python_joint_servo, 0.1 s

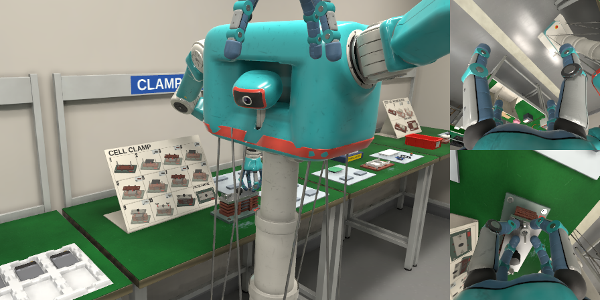R joints -17 59 -122 106 132 66 -113, -258 -351 91, 0 0 -100, 45 89 0, 29, tips 0 -21 123, 20 0 123, 0 22 123, -22 0 123. L joints 88 73 -51 96 -73 115 -42, 427 336 616, 0 0 -100, 0 -100 0, 126, tips 0 73 123, 73 0 123, 0 -73 123, -73 0 123. Torso joints 681. Base. Camera 778 636 614, -65 -72 -25, -75 67 2
right.servo_j([-0.304, 1.037, -2.137, 1.853, 2.300, 1.161, -1.978])
right.gripper.move(0.029)
right.move_thumb(0.000, -0.021, 0.123)
right.move_index(0.020, 0.000, 0.123)
right.move_middle(0.000, 0.022, 0.123)
right.move_ring(-0.022, 0.000, 0.123)
left.servo_j([1.527, 1.276, -0.888, 1.677, -1.270, 2.006, -0.732])
left.gripper.move(0.126)
left.move_thumb(0.000, 0.073, 0.123)
left.move_index(0.073, 0.000, 0.123)
left.move_middle(0.000, -0.073, 0.123)
left.move_ring(-0.073, 0.000, 0.123)
torso.move(0.681)
base.move(0.000, 0.000, 0.000)

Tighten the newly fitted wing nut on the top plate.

right.gripper.move(0.020)
right.move_thumb(0.000, -0.016, 0.123)
right.move_index(0.015, 0.000, 0.123)
right.move_middle(0.000, 0.017, 0.123)
right.move_ring(-0.017, 0.000, 0.123)
